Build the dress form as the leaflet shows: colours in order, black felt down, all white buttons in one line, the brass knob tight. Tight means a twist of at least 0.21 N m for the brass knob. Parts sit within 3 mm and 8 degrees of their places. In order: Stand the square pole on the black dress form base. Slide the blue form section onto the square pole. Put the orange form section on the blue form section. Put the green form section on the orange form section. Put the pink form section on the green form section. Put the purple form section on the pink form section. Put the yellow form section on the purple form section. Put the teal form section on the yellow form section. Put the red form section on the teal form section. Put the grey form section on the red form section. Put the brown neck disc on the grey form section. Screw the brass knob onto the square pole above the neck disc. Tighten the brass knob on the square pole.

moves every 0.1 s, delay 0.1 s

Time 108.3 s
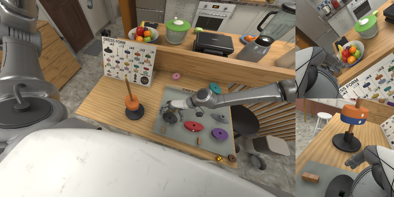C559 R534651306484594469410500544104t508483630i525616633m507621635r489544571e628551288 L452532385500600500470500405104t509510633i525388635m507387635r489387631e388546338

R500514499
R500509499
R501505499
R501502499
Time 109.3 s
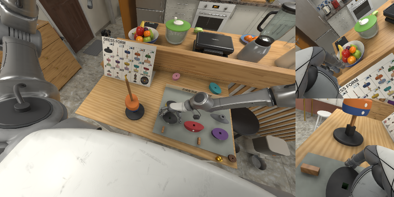C559 R534656307485594469410500544104t508484630i525616634m507620635r489544571e628556288 L452532385500600500470500405104t509510633i525388635m507387635r489387631e388546338

Ri500498501m500492501
Ri500498501m500496500
Rm500498500
hold
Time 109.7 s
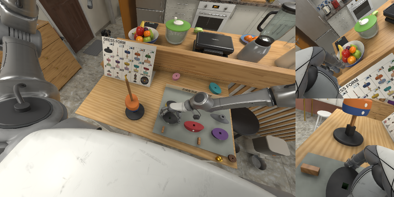C559 R534656307485594469410500544103t509492633i525612635m507610636r489544571e628556288 L452532385500600500470500405104t509510633i525388635m507387635r489387631e388546338

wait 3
Rt502511501i501505498m500490500
hold
Rt502512500i501506498m500491500
Rt502512499i501506498m500493500
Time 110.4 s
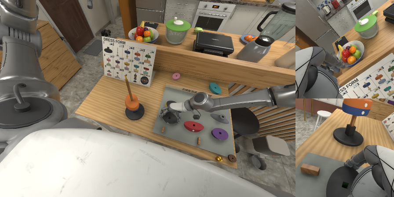C559 R534656307485594469410500544094t510499634i525613635m506604636r489544571e628556288 L452532385500600500470500405104t509510633i525388635m507387635r489387631e388546338

Rt502513498m500489499
Rt502512499i501503499m500486500
Rt501507500
Rt500501502
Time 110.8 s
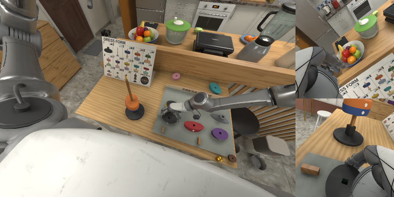C559 R534656307485594469410500544086t512508633i527618633m506602635r489544571e628556288 L452532385500600500470500405104t509510633i525388635m507387635r489387631e388546338

Rt499497502m500489499
hold
hold
hold
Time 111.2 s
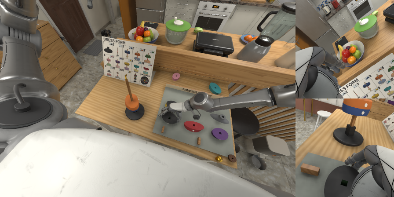C559 R534656307485594469410500544093t510499634i527619632m506599635r489544571e628556288 L452532385500600500470500405104t509510633i525388635m507387635r489387631e388546338

Rt501506500i498492503m500499500
Rt501508500i499496502m500498500
Rt501508500m501497500
Ri501503499m501493500
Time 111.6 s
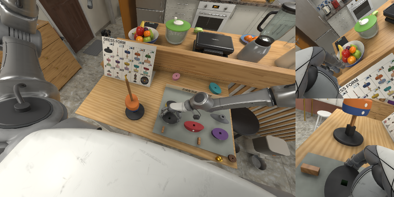C559 R534656307485594469410500544088t511503633i526614634m506601635r489544571e628556288 L452532385500600500470500405104t509510633i525388635m507387635r489387631e388546338

Rt501506500i501506498m501491500
Rm500489499
Rm499487499
hold
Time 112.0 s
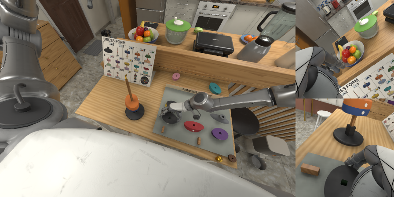C559 R534656307485594469410500544089t511504633i526618633m507599635r489544571e628556288 L452532385500600500470500405104t509510633i525388635m507387635r489387631e388546338

hold
Ri500499500m500498499
Ri500498501m501497499
Rm501495499
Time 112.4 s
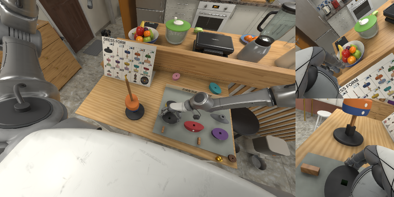C559 R534656307485594469410500544087t511505633i526615634m506601635r489544571e628556288 L452532385500600500470500405104t509510633i525388635m507387635r489387631e388546338

Ri500504498m501491499
Ri500504498m500488499
Ri500501499m500487499
Ri501506497
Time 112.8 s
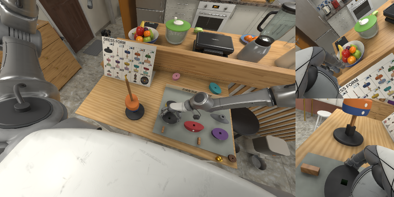C559 R534656307485594469410500544087t511504633i526615634m507600635r489544571e628556288 L452532385500600500470500405104t509510633i525388635m507387635r489387631e388546338

hold
hold
R500496498i500502499m499498500
R500492498m499496501
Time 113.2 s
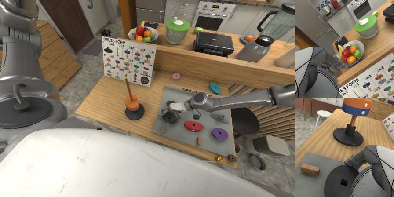C559 R534656306484594469410500544088t511504633i527616633m507600635r489544571e628555288 L452532385500600500470500405104t509510633i525388635m507387635r489387631e388546338

R500489499m499494501
R501487500i500504499m500491501
R501485500i501505498m500489500
R501486499i501505498m501487499
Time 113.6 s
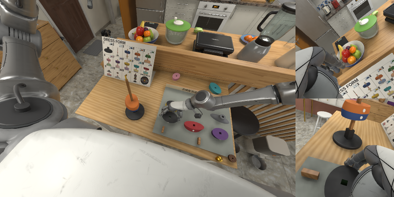C559 R534651307484594470410500544088t511505633i527618633m506600636r489544571e628551288 L452532385500600500470500405104t509510633i525388635m507387635r489387631e388546338

R500491499
hold
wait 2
Ri499507496m500498498
hold
